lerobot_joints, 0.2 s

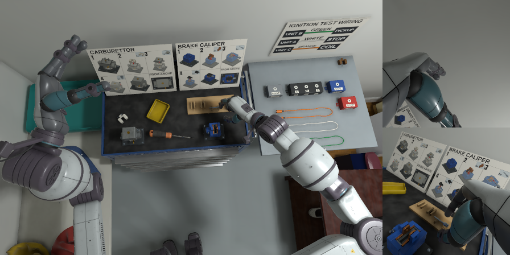R joints -32 96 62 111 91 -32 22, 723 -408 81, 22 34 -91, 95 15 29, 19, tips 22 30 153, 23 86 154, 9 54 93. L joints 104 1 -10 108 30 -83 112, 757 -32 610, 34 -93 17, -94 -32 14, 119, tips 21 14 152, 30 -130 154, 6 -130 154. Torso joints 395. Base. Camera 443 -180 1077, 24 -7 -97, -26 -96 0
{"right_j1.pos": -32.1, "right_j2.pos": 95.6, "right_j3.pos": 61.6, "right_j4.pos": 111.4, "right_j5.pos": 91.1, "right_j6.pos": -31.9, "right_j7.pos": 21.6, "right_grip.pos": 16, "right_thumb_x.pos": 21.8, "right_thumb_y.pos": 30.4, "right_thumb_z.pos": 153.0, "right_index_x.pos": 22.6, "right_index_y.pos": 85.7, "right_index_z.pos": 154.3, "right_middle_x.pos": 8.8, "right_middle_y.pos": 54.3, "right_middle_z.pos": 92.7, "left_j1.pos": 103.7, "left_j2.pos": 0.6, "left_j3.pos": -10.4, "left_j4.pos": 108.2, "left_j5.pos": 29.8, "left_j6.pos": -83.2, "left_j7.pos": 111.5, "left_grip.pos": 100, "left_thumb_x.pos": 21.4, "left_thumb_y.pos": 13.5, "left_thumb_z.pos": 151.9, "left_index_x.pos": 29.9, "left_index_y.pos": -129.6, "left_index_z.pos": 153.6, "left_middle_x.pos": 5.8, "left_middle_y.pos": -130.1, "left_middle_z.pos": 154.5, "t1.pos": 395.2, "forward.pos": 0.0, "left.pos": 0.0, "turn_left.pos": 0.0}

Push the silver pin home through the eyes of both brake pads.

{"right_j1.pos": -35.9, "right_j2.pos": 96.4, "right_j3.pos": 63.9, "right_j4.pos": 109.2, "right_j5.pos": 91.1, "right_j6.pos": -32.3, "right_j7.pos": 30.4, "right_grip.pos": 16, "right_thumb_x.pos": 21.7, "right_thumb_y.pos": 30.4, "right_thumb_z.pos": 153.0, "right_index_x.pos": 22.6, "right_index_y.pos": 86.1, "right_index_z.pos": 154.0, "right_middle_x.pos": 8.8, "right_middle_y.pos": 54.2, "right_middle_z.pos": 92.5, "left_j1.pos": 103.4, "left_j2.pos": 0.6, "left_j3.pos": -10.4, "left_j4.pos": 108.3, "left_j5.pos": 29.8, "left_j6.pos": -83.0, "left_j7.pos": 111.5, "left_grip.pos": 100, "left_thumb_x.pos": 21.3, "left_thumb_y.pos": 13.5, "left_thumb_z.pos": 151.9, "left_index_x.pos": 29.9, "left_index_y.pos": -129.5, "left_index_z.pos": 153.6, "left_middle_x.pos": 5.8, "left_middle_y.pos": -130.1, "left_middle_z.pos": 154.5, "t1.pos": 397.2, "forward.pos": 0.0, "left.pos": -0.1, "turn_left.pos": 0.0}
